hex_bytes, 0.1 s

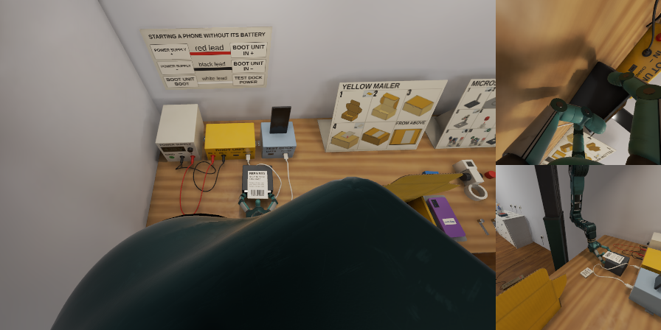R 38 791 254, 0 65 76, -1 -76 65, 81, tips 0 29 106, 52 30 151, -49 29 151. Base. Head -42 62. Camera 814, 0 88 47, 100 0 0

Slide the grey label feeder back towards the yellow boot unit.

7FB79878180080080073F8008008008008008008078007F3800800800800800
